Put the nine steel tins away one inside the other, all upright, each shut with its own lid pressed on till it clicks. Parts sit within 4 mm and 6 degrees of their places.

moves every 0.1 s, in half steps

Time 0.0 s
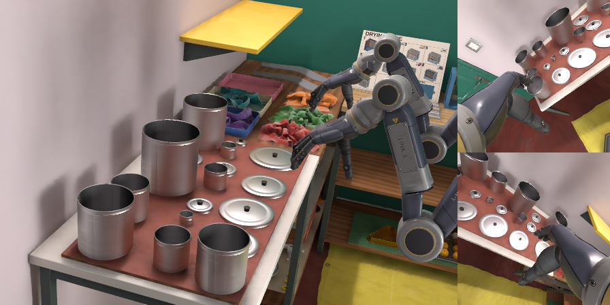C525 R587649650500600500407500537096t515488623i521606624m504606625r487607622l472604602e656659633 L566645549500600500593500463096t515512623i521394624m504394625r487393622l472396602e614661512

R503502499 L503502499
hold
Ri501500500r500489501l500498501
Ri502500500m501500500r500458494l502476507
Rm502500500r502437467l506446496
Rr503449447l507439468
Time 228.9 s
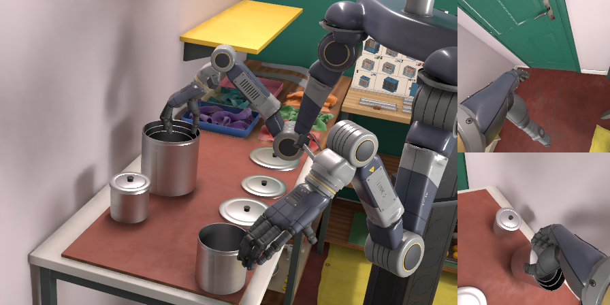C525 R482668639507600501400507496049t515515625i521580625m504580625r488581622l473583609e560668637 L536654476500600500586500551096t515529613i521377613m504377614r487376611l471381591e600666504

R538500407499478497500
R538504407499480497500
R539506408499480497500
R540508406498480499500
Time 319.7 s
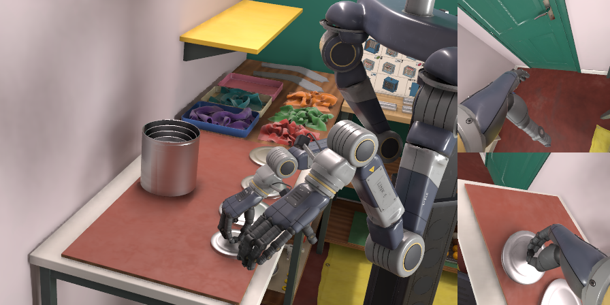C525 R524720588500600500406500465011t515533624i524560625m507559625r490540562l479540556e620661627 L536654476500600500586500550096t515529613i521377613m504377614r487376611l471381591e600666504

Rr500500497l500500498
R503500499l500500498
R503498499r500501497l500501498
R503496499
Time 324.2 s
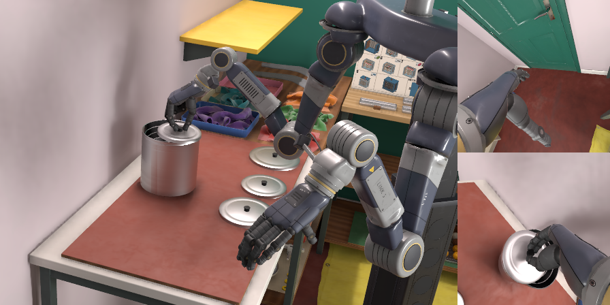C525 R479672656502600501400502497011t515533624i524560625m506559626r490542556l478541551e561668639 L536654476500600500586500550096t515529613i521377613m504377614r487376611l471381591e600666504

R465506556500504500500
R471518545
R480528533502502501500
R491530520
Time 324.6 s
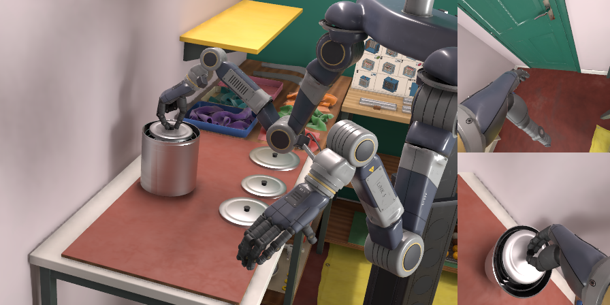C525 R472676666502600501400502499011t515533624i524560625m506559626r490542556l478541551e557666643 L536654476500600500586500550096t515529613i521377613m504377614r487376611l471381591e600666504

R497528508
R502524501
R503516499
R503506499
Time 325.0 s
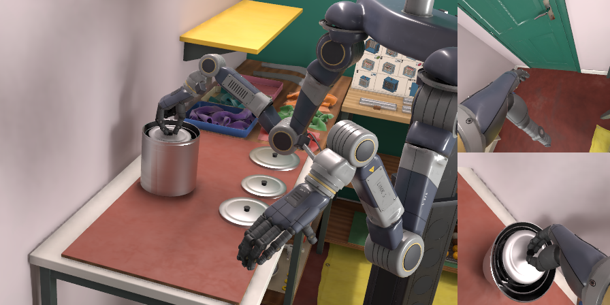C525 R471681667502600502400502499011t515533624i524560625m506559626r490542556l478541551e558667642 L536654476500600500586500550096t515529613i521377613m504377614r487376611l471381591e600666504

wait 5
R503500497
hold
hold
hold
R503500499499500497500
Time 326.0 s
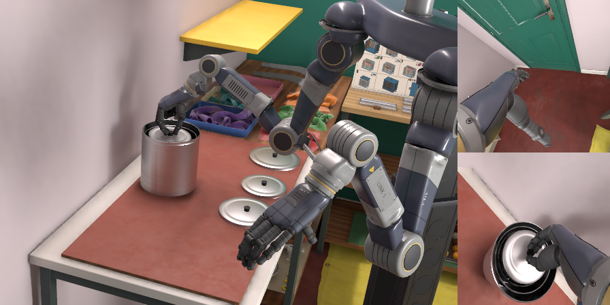C525 R472681667502600502400502499011t515533624i524560625m506558626r490542556l478541551e558667642 L536654476500600500586500550096t515529613i521377613m504377614r487376611l471381591e600666504

R503500499498500495500
R501502498498500495500
R500504500498500495500
R501506498t499511497i499494498m500495498r500501500
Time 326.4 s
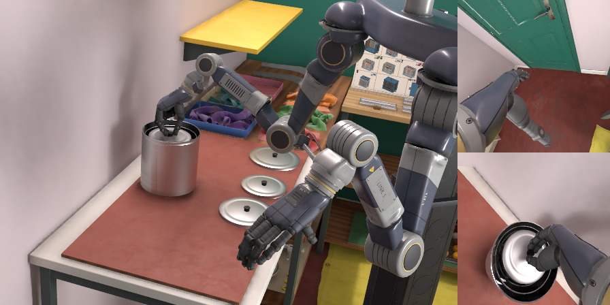C525 R471682667506600500400506499011t515533624i524560625m506559626r490542556l478541551e556666643 L536654476500600500586500550096t515529613i521377613m504377614r487376611l471381591e600666504

R503508499
R503510499
R503510499
R503510499500500500500
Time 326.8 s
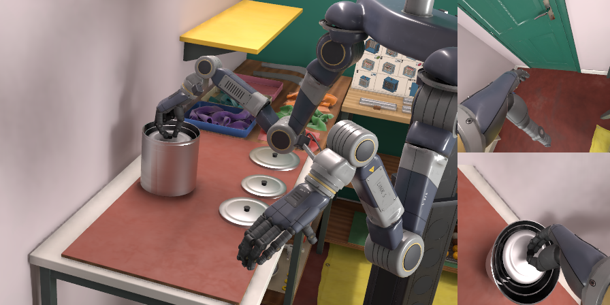C525 R471684667506600500400506499010t514533624i524559625m506559626r490543556l478541551e557666643 L536654476500600500586500550096t515529613i521377613m504377614r487376611l471381591e600666504

R503508499
R503508499t501508498i499496499m500496499
R503508497t501509497i499495498
R503508497t501510497m500495498
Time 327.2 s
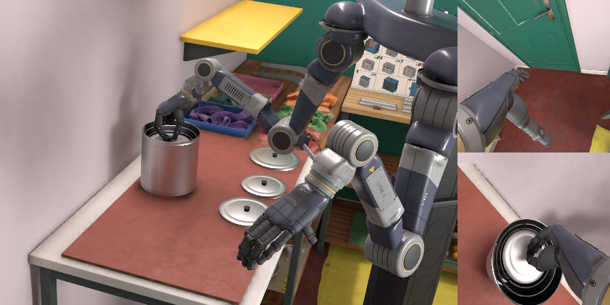C525 R471686667507600500400507499011t514533624i524559625m506559626r490543556l478541551e558667642 L536654476500600500586500550096t515529613i521377613m504377614r487376611l471381591e600666504

R503506499t501511497i499494498
R503506499
R504506499
R504506499t502511497
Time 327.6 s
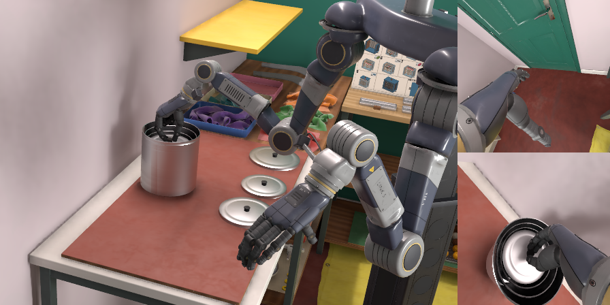C525 R471687667507600500400507499010t514533624i524559625m506559626r490543556l478541551e558667642 L536654476500600500586500550096t515529613i521377613m504377614r487376611l471381591e600666504

R503504499
R503502499
hold
hold
R503502497
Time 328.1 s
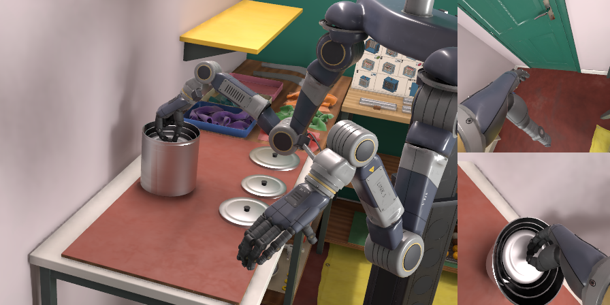C525 R471687667507600500400507499010t515533625i524559625m506559626r490543556l478541551e558667642 L536654476500600500586500550096t515529613i521377613m504377614r487376611l471381591e600666504

R503504497
R503504499
R503504499
R503506499
R503508499
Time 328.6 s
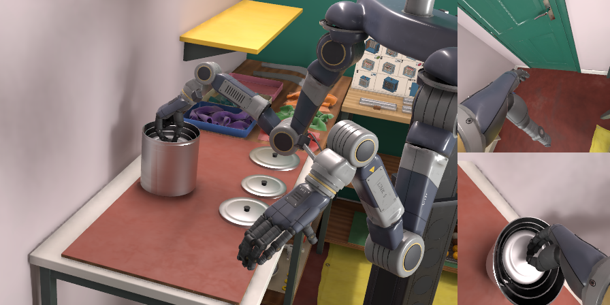C525 R471688667506600500400506499010t515533625i524559625m506558625r490543556l478541551e559667642 L536654476500600500586500550096t515529613i521377613m504377614r487376611l471381591e600666504

R504510499
R504512499
R504514499
hold
R504516499499500497500
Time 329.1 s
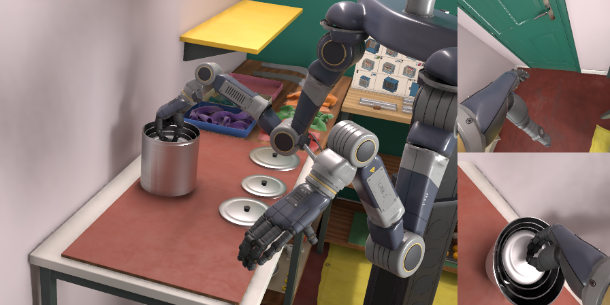C525 R471688667505600500400505499010t515532625i524558625m506558625r490543556l478541551e559667642 L536654476500600500586500551096t515529613i521377613m504377614r487376611l471381591e600666504

R504518499
R504520499
hold
hold
R507514498
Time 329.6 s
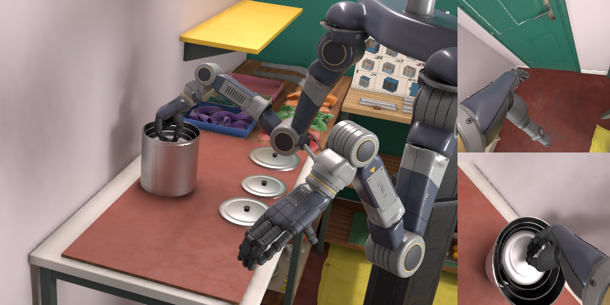C525 R471688667505600500400505499010t515531625i524558625m506557625r490543556l478541551e559667642 L537654476500600500586500550096t515529613i521377613m504377614r487376611l471381591e600666504

R507510498i499496499m500498499
R504506499
R504504499
R504502499
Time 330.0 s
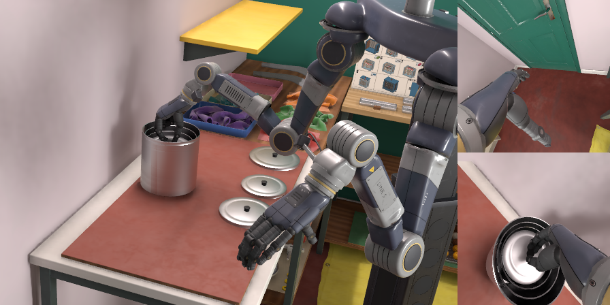C525 R471688667506600499400506499011t515532625i524558625m506558625r490543556l478541551e558667642 L536654476500600500586500550096t515529613i521377613m504377614r487376611l471381591e600666504

R504500499
R503498499
R503496499
hold
hold
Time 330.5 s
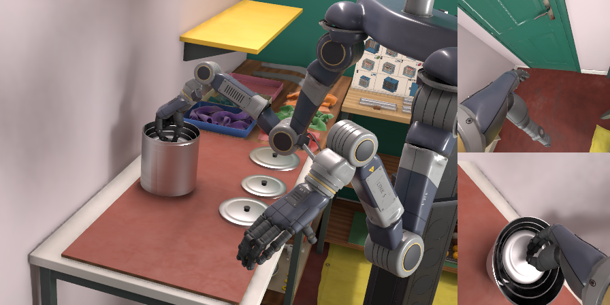C525 R471688667507600499400507499011t515533625i524559625m506559625r490543556l478541551e558667642 L536653476500600500586500550096t515529613i521377613m504377614r487376611l471381591e600666504

hold
R503500499t501506498i499497499m500498499
Rt500499500i500499500m500499500
R503496499501500503500t500498500i500502500m500502500
R503490497501500504500t500498500i500503500m500503500
R505482498500500506500t500497500i500504500m500504500
R507478498500500506500t500495500i500507500m500507500r500499502l500499501
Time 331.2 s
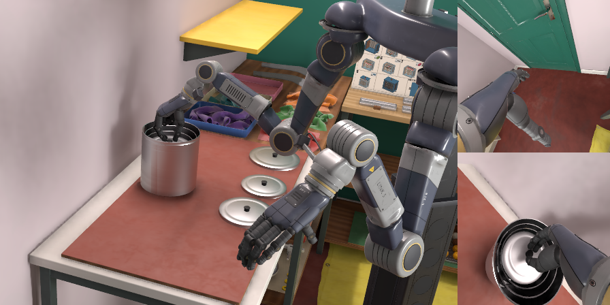C525 R471686667504600500400504499017t515530625i524562625m506562626r490543556l478541551e559667642 L536654476500600500586500550096t515529613i521377613m504377614r487376611l471381591e600666504

R504486499r500498504l501497503
R503496499r500499503l500498505
Rr500499506
Ri499500500l500500502
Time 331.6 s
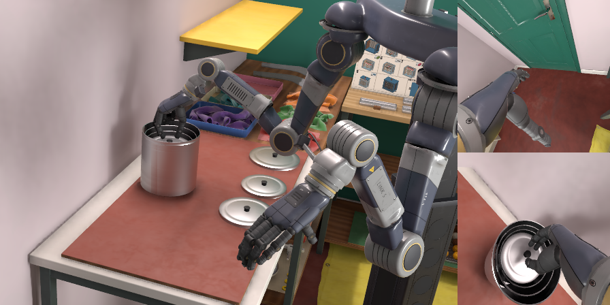C525 R471684667502600500400502499026t515526625i524568625m506567626r490541560l478539555e559667642 L536654476500600500586500550096t515529613i521377613m504377614r487376611l471381591e600666504

R504498499r500499505l501500502
R507488498501500503500r500500502
R511474500r500500502l500500502
R522460499501502503500l500500502
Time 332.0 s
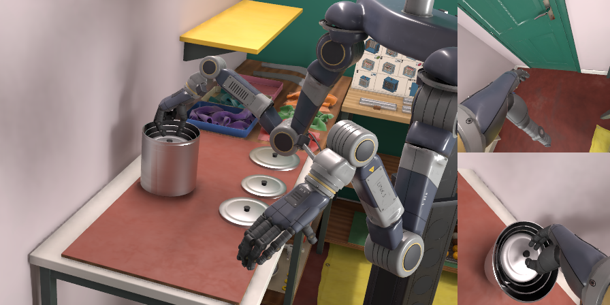C525 R472682667501600500400501499026t515526625i523567625m506567626r490540565l479539557e559667642 L536654476500600500586500550096t515529613i521377613m504377614r487376611l471381591e600666504

R535454502501504503500
R561470503499506502500l500500502
R582486504500510500500
R592496505500512500500
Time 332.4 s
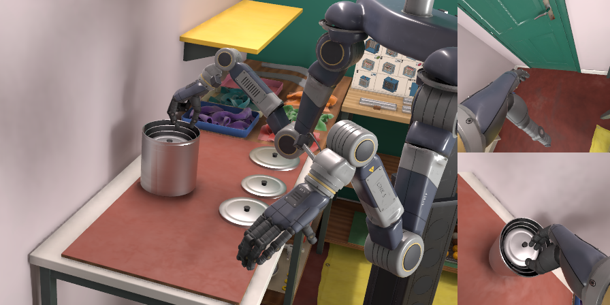C525 R484674668500600501400500504026t515526625i523567625m506567626r490540566l478539560e564669639 L536654476500600500586500550096t515529613i521377613m504377614r487376611l471381591e600666504

R593500506500514500500
R595504507500516500500
R595508507499518497500
R589524506499520497500
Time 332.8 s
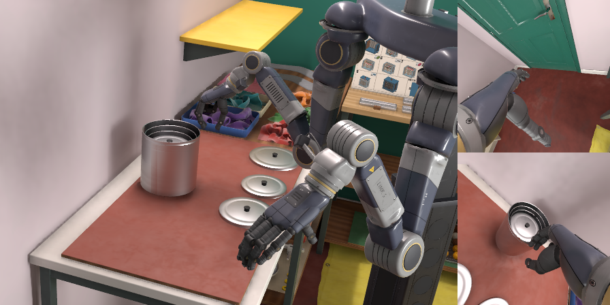C525 R504674669500600500401499516026t515526625i523567625m506567626r490540566l478539560e577672631 L536654476500600500586500550096t515529613i521377613m504377614r487376611l471381591e600666504

R581540506500520500500
R575554504500518500500
R571560504500518500500
R570562506501520498500
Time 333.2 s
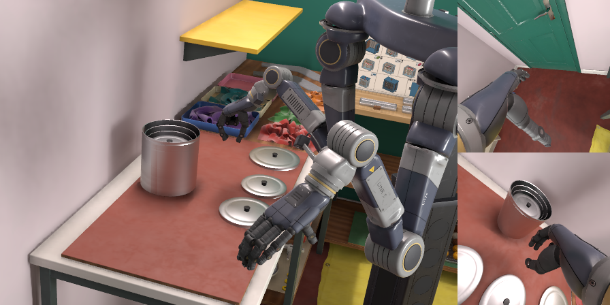C525 R520685671500600500405500531026t515526625i523567625m506567626r490540566l478539560e594670616 L536654476500600500586500551096t515529613i521377613m504377614r487376611l471381591e600666504

R569562508501518498500
R572560507500518500500e541470434
R575556506500518500500
R571560504500514500500
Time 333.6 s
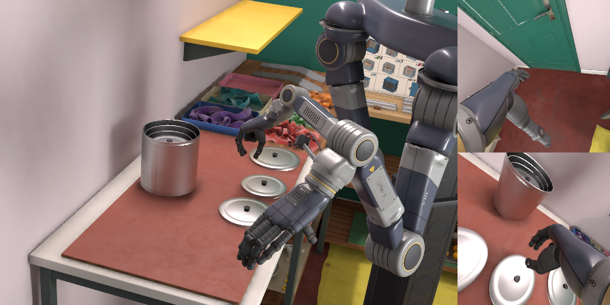C525 R535698672500600500410500544026t515526625i523567625m506567626r490540566l478539560e604664602 L536653476500600500586500550096t515529613i521377613m504377614r487376611l471381591e600666504

R564564504502510501500
R552562504502508501500
R537558503500506500500
R523548502
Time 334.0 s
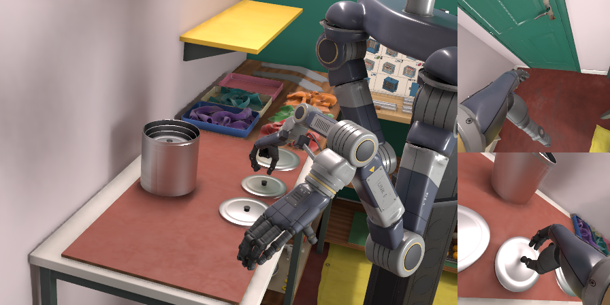C525 R546711673500600500413500549026t515526625i523567625m506567626r490540566l478539560e608659595 L536654476500600500586500550096t515529613i521377613m504377614r487376611l471381591e600666504

R515534499
R509518499
hold
hold
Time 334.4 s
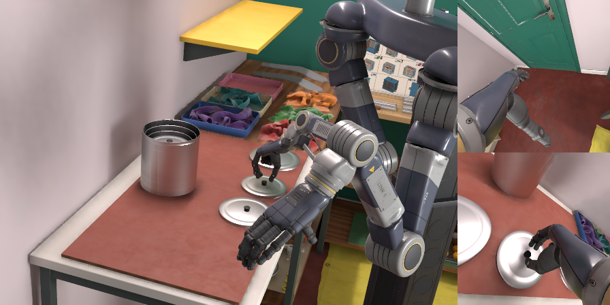C525 R548716673500600500413500549026t515526625i523567625m506567626r490540566l478539560e608659595 L536654476500600500586500550096t515529613i521377613m504377614r487376611l471381591e600666504

R503506499
R503510499
R503512499
R503510499
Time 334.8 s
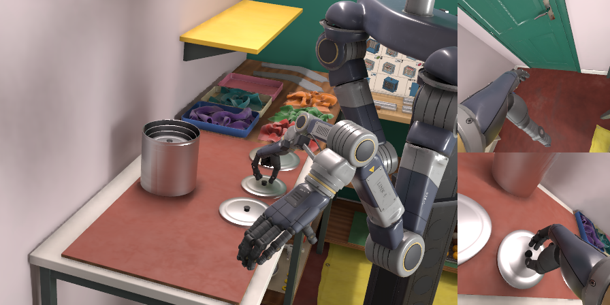C525 R548718673500600500413500549026t515526625i523567625m506567626r490540566l478539560e608659595 L536654476500600500586500550096t515529613i521377613m504377614r487376611l471381591e600666504

R503510499
R503510499
R503510499
R503510499
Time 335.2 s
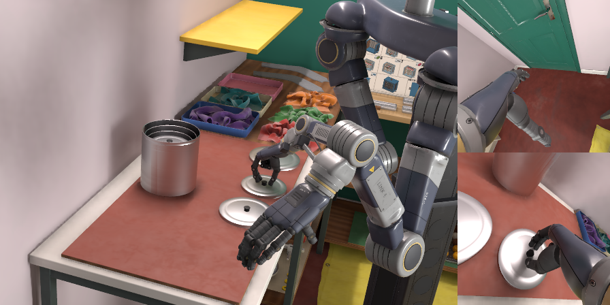C525 R548719673500600500413500549026t515526625i523567625m506567626r490540566l478539560e608659595 L536654476500600500586500550096t515529613i521377613m504377614r487376611l471381591e600666504

hold
R504504501
hold
R503502499
Rt500505500i500496500m500495500
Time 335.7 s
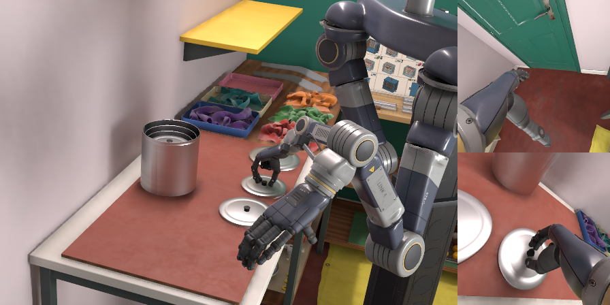C525 R548720673500600500413500549026t515526625i523567625m506567626r490540566l478539560e608659595 L536654476500600500586500550096t515529613i521377613m504377614r487376611l471381591e600666504

Rt500506500i500495500
Rt500506500i500495500m500494500
Rt500506500i500495500m500494500
Rt500506500i500495500m500494500
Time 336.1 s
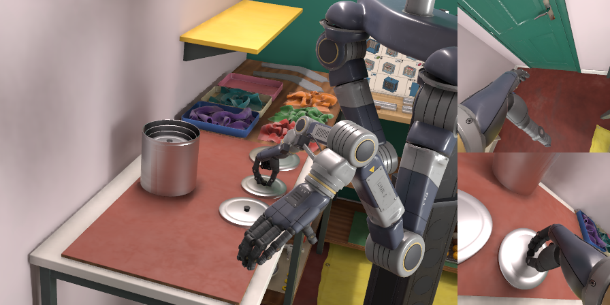C525 R548720673500600500413500549016t515531625i523562626m506561626r490540566l478539560e608659595 L536654476500600500586500550096t515529613i521377613m504377614r487376611l471381591e600666504

Rt500507500i500494500m500499500
Rt500505498i500498499m500498498
Rt501509497i499497499m500496498r500500499l501500498
Rt501512496i499496498m500493497r500500497
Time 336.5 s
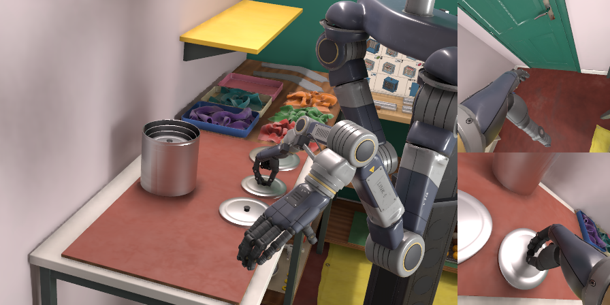C525 R548720673500600500413500549012t515532625i524560626m506560626r490540566l478539560e608659595 L536654476500600500586500550096t515529613i521377613m504377614r487376611l471381591e600666504

Ri499495498l501501497
Ri499494498r500500497
Rr500500497l501500497
Rl500500498
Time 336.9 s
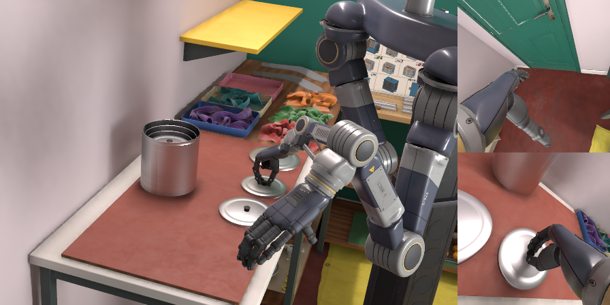C525 R548720673500600500413500549011t515533625i524560625m507560626r490540562l479539556e608659595 L536654476500600500586500550096t515529613i521377613m504377614r487376611l471381591e600666504

Rr500500497l500500498
R502504501l500500498
Rt501512496r500501497l500501498
hold
Rr500501498l500501498
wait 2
Rt501512497r499501499l500501499
R502502501
R503500499
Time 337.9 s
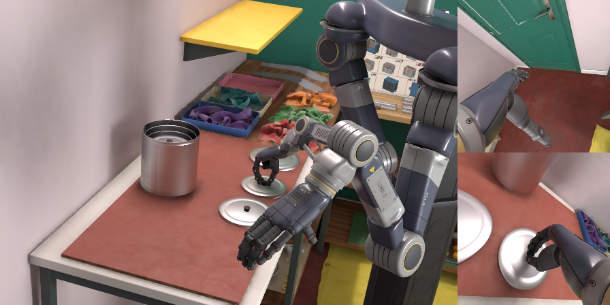C525 R548720673500600500413500549011t515533625i524560625m507559626r490542556l478542551e608659596 L536654476500600500586500550096t515529613i521377613m504377614r487376611l471381591e600666504

R503498499
R503496499
R503494499e492502497
R503492499
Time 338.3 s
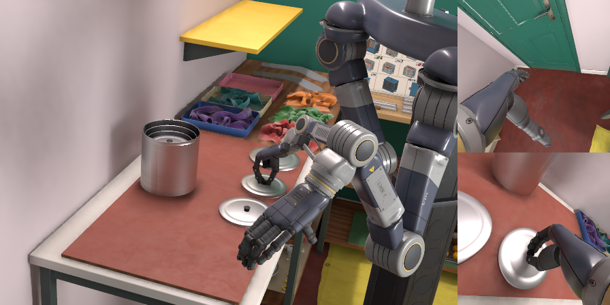C525 R548719673500600500413500549011t515533625i524560625m507559626r490542556l478542551e608659595 L536654476500600500586500550096t515529613i521377613m504377614r487376611l471381591e600666504

R502492501
R503494499
R503494499
R503494499
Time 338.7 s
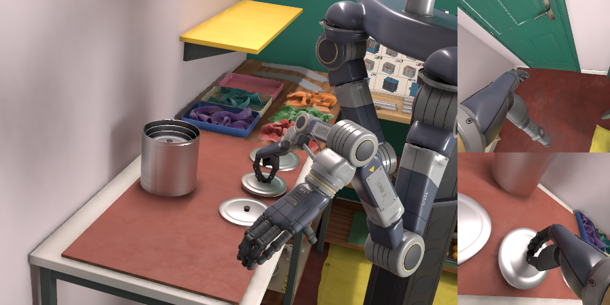C525 R548717673500600500413500549011t515533625i524560625m507559626r490542556l478542551e608659595 L536654476500600500586500550096t515529613i521377613m504377614r487376611l471381591e600666504

hold
R503498499
hold
hold
hold
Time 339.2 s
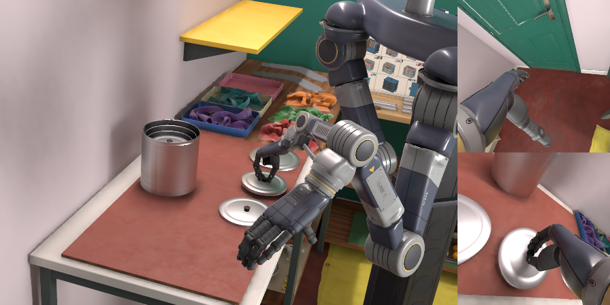C525 R548717673500600500413500549011t515533625i524560625m507559626r490542556l478542551e608659595 L536654476500600500586500550096t515529613i521377613m504377614r487376611l471381591e600666504

R503496499
R503488499500498500500
R503480499
R500472500500496500500
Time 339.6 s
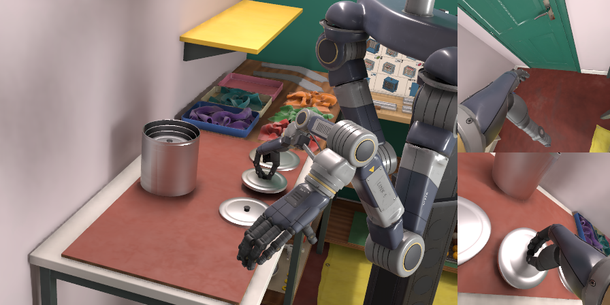C525 R548714673500600500412500548011t515533625i524560625m507559626r490542556l478542551e608659595 L536654476500600500586500550096t515529613i521377613m504377614r487376611l471381591e600666504

R498460499500496500500
R494450498500494500500
R491442497500492500500
R486436497501490498500
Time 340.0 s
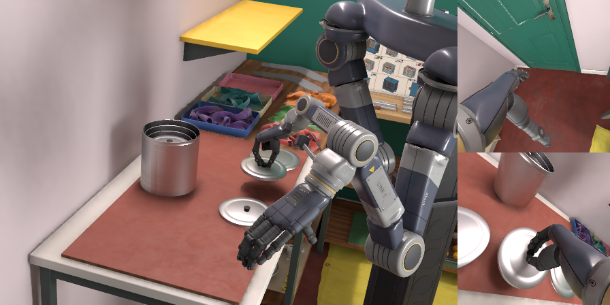C525 R546702673500600500410500544011t515533625i524560625m507559625r490542556l478542551e607660597 L536654476500600500586500550096t515529613i521377613m504377614r487376611l471381591e600666504

R480436497499488497500
R474440497498488499500
R467444497500488500500
R461446497500488500500
